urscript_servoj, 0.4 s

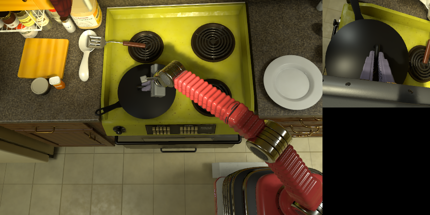R joints 41 41 62 15 50 -50, 677 -496 1002, 48 -15 -86, -1 -99 17, 12. Camera 518 -26 2237, 7 -29 -96, -100 0 -7
servoj([0.7138, 0.7236, 1.0765, 0.2657, 0.8667, -0.8741])
rq_move(232)

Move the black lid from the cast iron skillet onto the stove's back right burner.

servoj([0.7149, 0.7058, 0.9715, 0.2438, 0.9785, -0.8377])
rq_move(255)
